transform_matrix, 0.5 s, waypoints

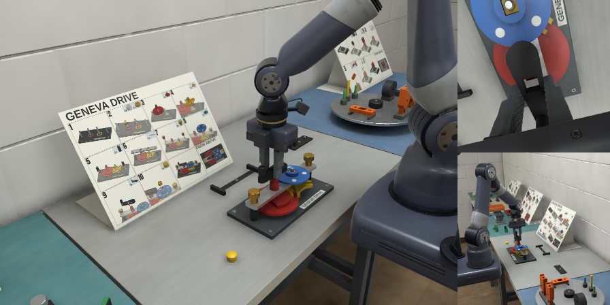R 346 207 966, 0 -1 -100, -100 0 0, 25. Base. Camera -114 807 1406, 63 -63 -46, -72 -69 -4
matrix: 0.003 -1.000 0.001 0.346 -1.000 -0.003 -0.007 0.207 0.007 -0.001 -1.000 0.966; gripper: 0.025
base: 0.000 0.000 0.000

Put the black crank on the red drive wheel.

matrix: 0.005 -1.000 0.002 0.348 -1.000 -0.005 -0.004 0.206 0.004 -0.002 -1.000 0.966; gripper: 0.000
